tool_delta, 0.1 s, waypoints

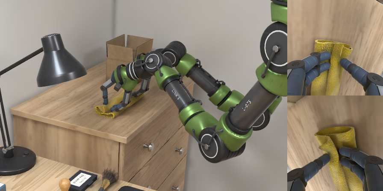R -14 625 1668, -40 90 18, 74 43 -51, 17, tips 0 -17 145, 12 16 146, -12 16 147. L -80 625 1522, -40 90 18, -84 -44 31, 17, tips 0 18 145, 12 -17 146, -12 -17 146. Camera 662, 2 36 93, 100 -5 0

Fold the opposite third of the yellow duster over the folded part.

R500501498497500500515t500493501i500507501m500505500 L500499498504501500515t500507501i500493500m500494500
